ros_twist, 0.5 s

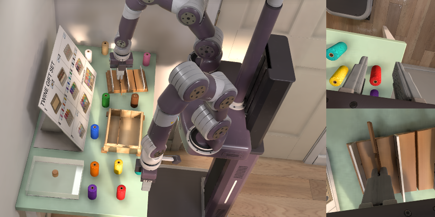R 392 -247 48, 1 0 -100, -98 -21 -1, 2. L 247 311 131, 0 0 -100, 0 100 0, 46. Base. Camera 335 1106 1522, -7 -63 -77, -99 -4 13

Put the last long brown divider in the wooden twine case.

right_twist: {linear: {x: -0.023, y: 0.094, z: 0.134}, angular: {x: 0.00, y: 0.00, z: -0.08}}
right_gripper: {position: 0.000}
left_twist: {linear: {x: -0.001, y: 0.000, z: 0.000}, angular: {x: 0.00, y: 0.00, z: 0.00}}
left_gripper: {position: 0.046}
cmd_vel: {linear: {x: 0.000, y: 0.000}, angular: {z: 0.000}}
